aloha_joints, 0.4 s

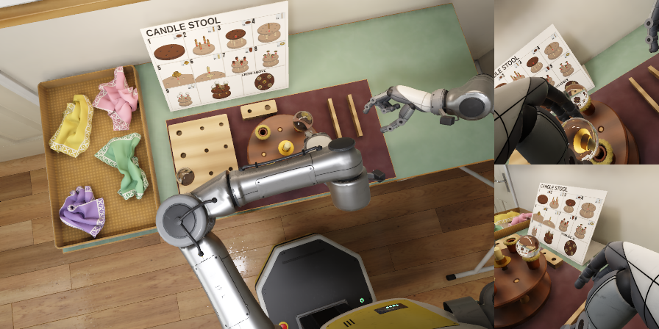R joints 48 76 -50 99 -67 43 -169, 589 -220 202, -20 54 -82, 94 34 0, 35, tips 13 16 134, 17 86 136, 7 47 80, -11 43 71. L joints 85 36 -62 112 -122 100 -93, 536 -18 226, 0 0 -100, -100 -1 0, 51, tips 13 -15 134, 26 -82 135, 7 -83 135, -11 -47 60. Torso joints 683. Base. Camera 423 217 1087, 17 -6 -98, -30 -95 0
[1.492, 0.624, -1.075, 1.957, -2.138, 1.742, -1.616, 0.49, 0.013, -0.015, 0.134, 0.026, -0.082, 0.135, 0.007, -0.083, 0.135, -0.011, -0.047, 0.060, 0.842, 1.333, -0.880, 1.734, -1.165, 0.752, -2.946, 0.34, 0.013, 0.016, 0.134, 0.017, 0.086, 0.136, 0.007, 0.047, 0.080, -0.011, 0.043, 0.071, 0.683, 0.000, 0.000, 0.000]

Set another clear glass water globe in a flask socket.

[1.481, 0.623, -1.086, 1.963, -2.150, 1.735, -1.609, 0.35, 0.014, -0.030, 0.132, 0.025, -0.074, 0.134, 0.007, -0.075, 0.133, -0.011, -0.047, 0.060, 0.842, 1.333, -0.880, 1.734, -1.165, 0.752, -2.946, 0.34, 0.013, 0.015, 0.134, 0.017, 0.086, 0.136, 0.007, 0.047, 0.079, -0.011, 0.044, 0.071, 0.683, 0.000, 0.000, 0.000]
